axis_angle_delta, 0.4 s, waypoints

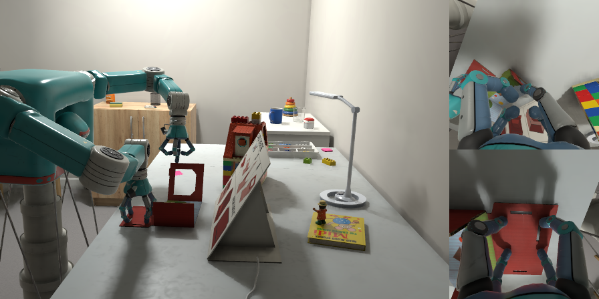R 333 -49 15, 0 1 -100, -72 69 1, 72, tips 0 -43 123, 40 0 123, 0 43 123, -41 0 123. L 416 205 132, 0 -21 -98, 0 98 -21, 6, tips 0 0 123, 19 0 91, 0 -19 91, -19 0 91. Base. Camera 644 -1297 538, -4 97 -23, 100 4 2

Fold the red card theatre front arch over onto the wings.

right position: -0.1 -0.2 -0.8; rotation: -0.50 -0.75 -0.43 0.6; gripper: 7.4; thumb: 0.0 0.0 0.0; index: 1.5 0.0 0.1; middle: 0.0 0.2 0.1; ring: -0.4 0.0 0.1
left position: 0.0 -0.3 -0.1; rotation: 0.83 0.54 -0.11 0.3; gripper: 0.5; thumb: 0.0 -0.1 0.1; index: 0.0 0.0 0.0; middle: 0.0 0.0 0.0; ring: 0.0 0.0 0.0
base: 0.0 0.0 0.0
